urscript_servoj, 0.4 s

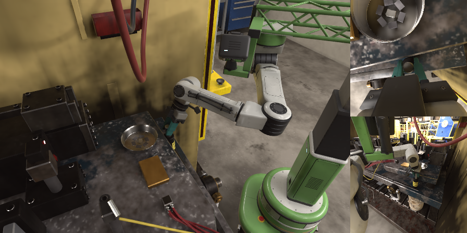R joints -107 86 85 116 -67 -80 -54, 650 366 152, 32 32 -89, 71 -71 0, 29. Torso joints 543. Camera 348 1029 859, 28 -70 -65, -93 -36 -1
servoj([-1.8735, 1.5008, 1.4802, 2.0222, -1.1724, -1.3990, -0.9405])
rq_move(177)
set_torso([0.543])

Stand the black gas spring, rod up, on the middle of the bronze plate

servoj([-1.8811, 1.5672, 1.3974, 2.0421, -1.2672, -1.4476, -0.9446])
rq_move(255)
set_torso([0.542])
